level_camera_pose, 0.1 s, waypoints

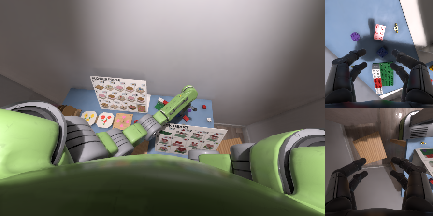R 592 636 -53, 0 100 -1, -99 0 17, 57, tips 18 -36 147, 18 37 146, -18 36 146, -18 -37 146. L 158 788 338, 0 100 0, -63 0 -78, 57, tips 18 36 146, 18 -37 147, -18 -37 147, -18 37 147. Base. Camera 1669, 0 91 42, 100 0 0
R648659237500600499401500517057t500500500i500500500m500500500r500500500 L539697334500600500437500422057t500500500i500500500m500500500r500500500 B500500500

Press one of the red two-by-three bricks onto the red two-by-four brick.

R649660236500600499401500517057t500501500i500499500m500499500r500499500 L540697334500600500437500422057
